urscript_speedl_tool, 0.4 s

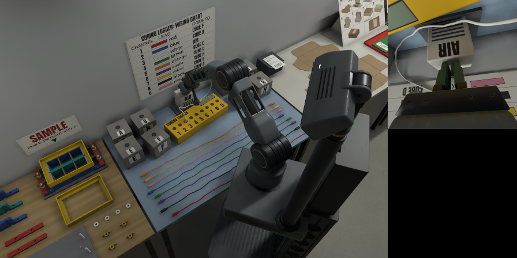R -87 1111 1138, -27 87 42, -84 0 -54, 11. Base. Camera 1242, -3 78 62, 100 4 0

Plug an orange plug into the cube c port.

speedl(in_tool([0.000, 0.001, 0.000, 0.00, 0.00, 0.00]), a=5)
rq_move(186)
set_base([0.000, 0.000, 0.000])
